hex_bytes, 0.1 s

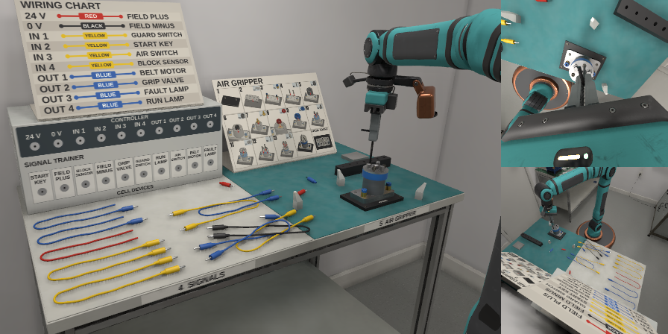R 330 310 1080, 0 100 0, 42 0 91, 4. Base. Camera 485, 1 35 94, 100 -2 0

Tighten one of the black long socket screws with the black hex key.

8008008007FD7FFA30FED800800800
